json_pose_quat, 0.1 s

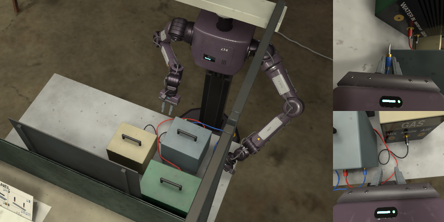R 343 -189 179, 40 -3 -92, -8 -100 0, 34. L 535 135 65, 36 -66 -66, -3 -71 70, 16. Base. Camera 1442 220 2046, -50 -19 -85, -36 93 0
{"right": {"position": [0.343, -0.189, 0.179], "rotation": [0.006, 0.978, -0.038, 0.205], "gripper": 0.034}, "left": {"position": [0.535, 0.135, 0.065], "rotation": [0.376, 0.908, 0.056, 0.174], "gripper": 0.016}, "base": [0.000, 0.000, 0.000]}

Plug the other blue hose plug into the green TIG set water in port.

{"right": {"position": [0.351, -0.221, 0.193], "rotation": [0.009, 0.977, -0.040, 0.210]}, "left": {"position": [0.549, 0.130, 0.063], "rotation": [0.388, 0.904, 0.054, 0.171], "gripper": 0.000}}
